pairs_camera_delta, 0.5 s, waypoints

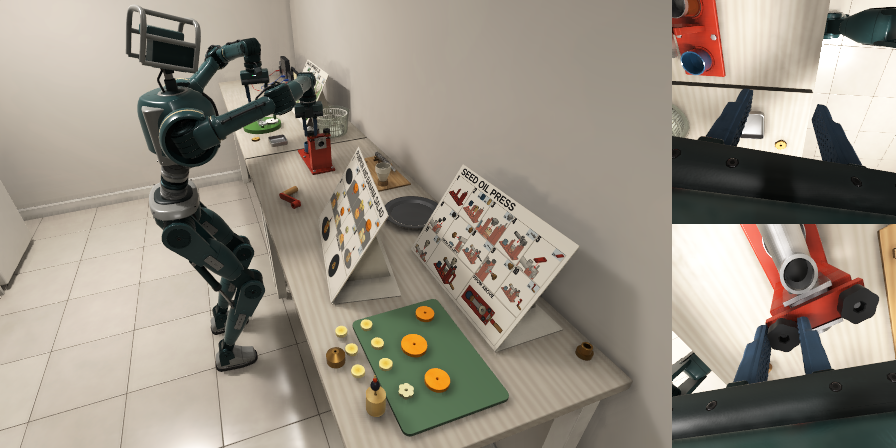R -104 -376 1678, 5 83 55, 99 -9 5, 28. L -323 -515 1699, 5 83 55, -99 13 -10, 62. Base. Camera 785, -5 -83 -55

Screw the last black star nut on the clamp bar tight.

R: position x=+0 y=-1 z=+0 rotation rx=+1.2 ry=+19.6 rz=+13.0 grip=-6 | L: position x=+0 y=+0 z=+0 | base forward=+0 left=+0 turn_left=+0.0
